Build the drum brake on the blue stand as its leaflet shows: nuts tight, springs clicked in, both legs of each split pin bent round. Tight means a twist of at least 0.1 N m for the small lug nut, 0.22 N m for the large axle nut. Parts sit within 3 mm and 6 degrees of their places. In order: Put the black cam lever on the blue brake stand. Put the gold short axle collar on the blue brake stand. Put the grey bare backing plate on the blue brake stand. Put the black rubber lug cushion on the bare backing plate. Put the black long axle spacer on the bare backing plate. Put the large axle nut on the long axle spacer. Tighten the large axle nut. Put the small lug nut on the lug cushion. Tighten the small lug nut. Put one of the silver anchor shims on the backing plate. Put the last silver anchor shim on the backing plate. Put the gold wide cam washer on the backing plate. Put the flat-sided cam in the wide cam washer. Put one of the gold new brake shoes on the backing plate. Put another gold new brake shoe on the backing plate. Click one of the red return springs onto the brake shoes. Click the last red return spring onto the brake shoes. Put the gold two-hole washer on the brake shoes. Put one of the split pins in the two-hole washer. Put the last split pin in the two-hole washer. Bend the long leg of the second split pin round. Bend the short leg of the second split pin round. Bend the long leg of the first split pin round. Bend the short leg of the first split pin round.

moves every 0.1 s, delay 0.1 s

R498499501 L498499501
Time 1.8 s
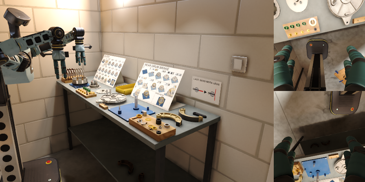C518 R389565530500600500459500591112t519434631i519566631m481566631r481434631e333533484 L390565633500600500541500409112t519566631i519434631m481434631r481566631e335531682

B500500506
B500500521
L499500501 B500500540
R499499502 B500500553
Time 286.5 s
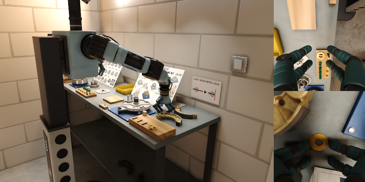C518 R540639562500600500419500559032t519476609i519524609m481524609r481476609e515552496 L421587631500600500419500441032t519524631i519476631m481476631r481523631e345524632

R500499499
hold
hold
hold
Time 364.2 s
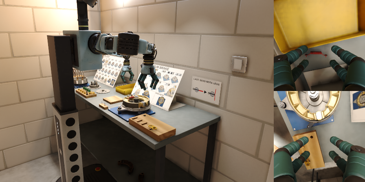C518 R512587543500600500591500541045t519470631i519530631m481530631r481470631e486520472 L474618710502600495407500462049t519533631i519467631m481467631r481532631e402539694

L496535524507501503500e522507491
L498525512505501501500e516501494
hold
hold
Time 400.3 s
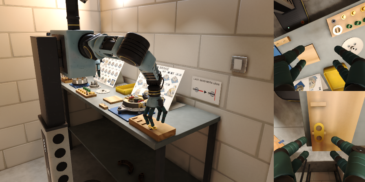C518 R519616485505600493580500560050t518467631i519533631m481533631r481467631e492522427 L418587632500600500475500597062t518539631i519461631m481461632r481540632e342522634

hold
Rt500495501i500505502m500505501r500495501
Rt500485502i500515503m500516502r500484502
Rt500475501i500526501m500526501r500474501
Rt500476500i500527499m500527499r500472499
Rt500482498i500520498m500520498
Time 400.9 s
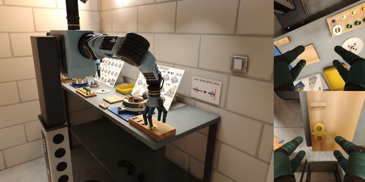C518 R519616485505600494580500560095t518444633i519555633m481555633r481445633e492522427 L418587632500600500475500597062t518539631i519461631m481461632r481540632e342522634

Rt500490498i500511498r500489498
hold
hold
Rt500506500i500495500m500495500r500505500
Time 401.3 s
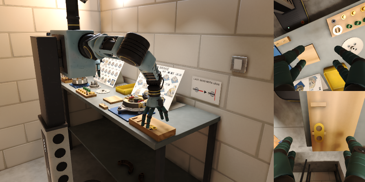C518 R519616485505600494580500560112t518434631i519566631m481566631r481434632e492522427 L418587632500600500475500597062t518539631i519461631m481461632r481540632e342522634

Rt500512500i500488500m500488500r500512500
Rt500512500
Rt500511499i500490499m500490499r500510499
Rt500511499i500490499m500490499r500510499
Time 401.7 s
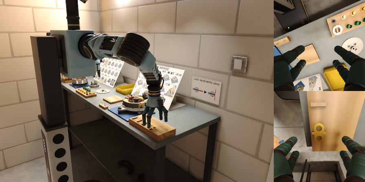C518 R519616485505600494580500560087t518449631i519552631m481553631r481447632e492522427 L418587632500600500475500597062t518539631i519461631m481461632r481540632e342522634

Rt500512494i500489498m500489498r500510499
Rt500514487i500488491m500488491r500511492
Rt500516483i500485485m500485485r500513486
Rt500513486i500485483m500484483r500516483
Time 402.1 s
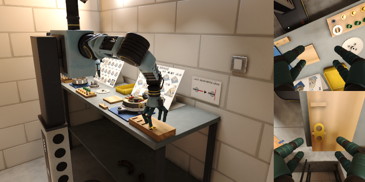C518 R519616485505600494580500560057t519466619i519539624m481539624r481460625e492522427 L418587632500600500475500597062t518539631i519461631m481461632r481540632e342522634

Rt500509491i500488487m500488487r500513486
Rt500508495i500491491m500491491r500510490
Rt500509498i500491495m500492495r500509494
Rt500503499i500491497m500491497r500508497
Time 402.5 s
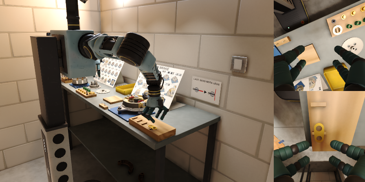C518 R519616485505600494580500560028t519480610i519524610m481524610r481476610e492522427 L418587632500600500475500597062t518539631i519461631m481461632r481540632e342522634

Rt500501499i500500499m500500499r500500499
Rt500506497i500496496m500495496r500505496
Rt500503499i500497499m500496499r500504499
Rt500502498i500493497m500493497r500507497
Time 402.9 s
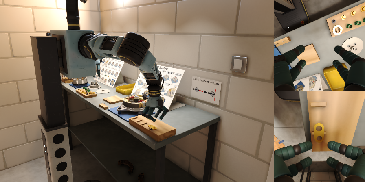C518 R519616485505600494580500560020t519483608i519519608m481519608r481481608e492522427 L418587632500600500475500597062t518539631i519461631m481461632r481540632e342522634

Rt500499501i500498501m500498501r500502501
R499501499t500502500i500498499m500498499r500502499
R499506499t500499501i500501501m500501501r500499501
R500512498500499500500t500499501i500500501m500501501r500500501
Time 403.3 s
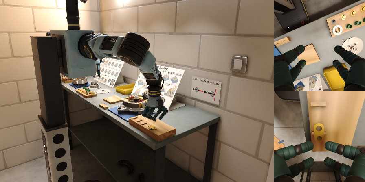C518 R519617485505600493580500560018t519483608i519517608m481517608r481482608e492522427 L418587632500600500475500597062t518539631i519461631m481461632r481540632e342522634

R500517499t500499501
R500519499i500500501
R499519499
R499519499
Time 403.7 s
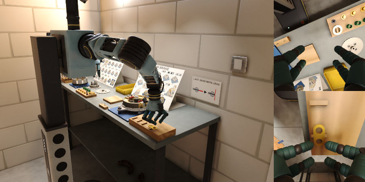C518 R519622484505600493580500560019t519482609i519518609m481518609r481482609e493526428 L418587632500600500475500597062t518539631i519461631m481461632r481540632e342522634

R499513499
hold
hold
hold
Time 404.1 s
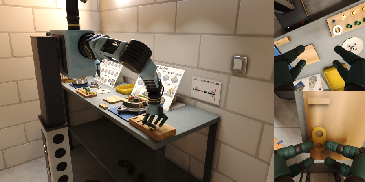C518 R519625484505600493580500560019t519482609i519518609m481518609r481482609e494528428 L418587632500600500475500597062t518539631i519461631m481461632r481540632e342522634

R499500500
hold
R499501500
R499503499
R499505499
R499506499
R499507500
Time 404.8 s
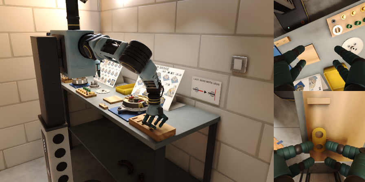C518 R519627484505600494580500560019t519482609i519518609m481518609r481482609e494529429 L418587632500600500475500597062t518539631i519461631m481461632r481540632e342522634

R499507500
R500506500
R499499499
Ri500501501
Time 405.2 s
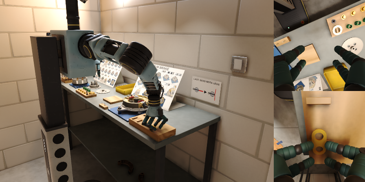C518 R519628484505600494580500560018t518483608i519517608m481518609r481482609e494530429 L418587632500600500475501597062t518539631i519461631m481461632r481540632e342522634

hold
Rt500499501i500501501
Rt500499501
hold
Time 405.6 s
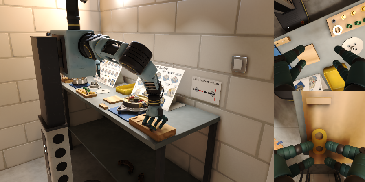C518 R519627484505600494580500560019t518482609i519518609m481518609r481482609e494529429 L418587632500600500475500597062t518539631i519461631m481461632r481540632e342522634

hold
hold
R500501500
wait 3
Rt500505500i500495500m500495500r500505500
hold
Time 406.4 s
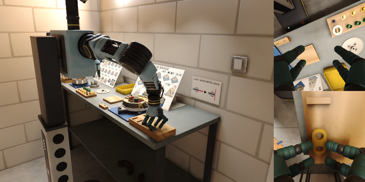C518 R519627484505600494580500560020t518482609i519518609m481518609r481483609e494529429 L418587632500600500475500597062t518539631i519461631m481461632r481540632e342522634

Rt500505500i500495500r500505500
Rt500501500i500499500m500495500r500505500
Rt500500499i500500499r500505500
Rm500495500r500505500
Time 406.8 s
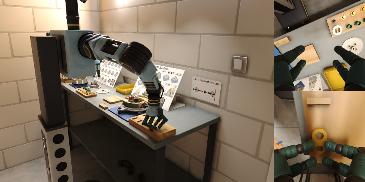C518 R519627484505600494580500560015t519485610i519516610m481512609r481489609e494529429 L418587632500600500475501597062t518539631i519461631m481461632r481540632e342522634

R499501499m500495501r500505501
R499500499m500495500r500505500
Rm500499500r500500499
Rt500504498i500494497m500496496r500504496
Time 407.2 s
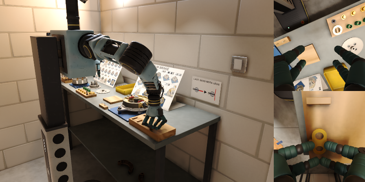C518 R519627484505600494580500560015t518485609i519516609m481507609r481493609e494529429 L418587632500600500475501597062t518539631i519461631m481461632r481540632e342522634

R500501499t500507496i500490494m500492492r500509492
Rt500508495i500487492m500490491r500511491
Rm500491493
Rr500509493
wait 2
R499488499
R499475500
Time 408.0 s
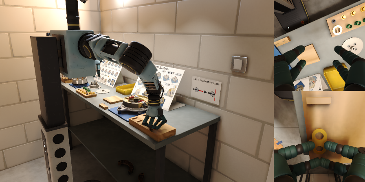C518 R519627484505600494580500560015t519485609i519516609m481506607r481495607e494529429 L418587632500600500475501597062t518539631i519461631m481461632r481540632e342522634

R497465505500502500500
R494463513500506500500
R488469526500512500500
R483478539500518500500
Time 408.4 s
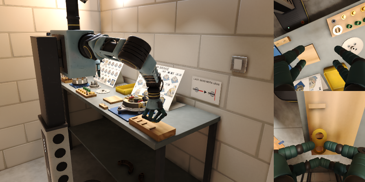C518 R518616488505600493583500556015t519485609i519516609m481506607r481495607e493525428 L418587632500600500475500597062t518539631i519461631m481461632r481540632e342522634

R480486550500523500500
R478490557500526500500
R476493561500528500500
R474494564500529500500
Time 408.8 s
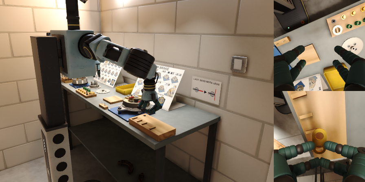C518 R510612507502600492596500528014t519485609i519516609m481506607r481495607e499540435 L419587632500600500475500597062t518539631i519461631m481461632r481540632e342522634

R473494565500529500500
R472494566500530500500e514553562
R472495566500530499500e510546566
R472495567501531499500e507538569
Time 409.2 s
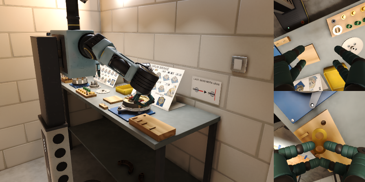C518 R503611525500600491600500500014t519485609i519515609m481506607r481495607e504557454 L418587632500600500475500597062t518539631i519461631m481461632r481540632e342522634

R472495566501530499500e507526570
R473495566501530500500e509513570
R473494566501530500500e509502570
R473495566501531500500e504498569
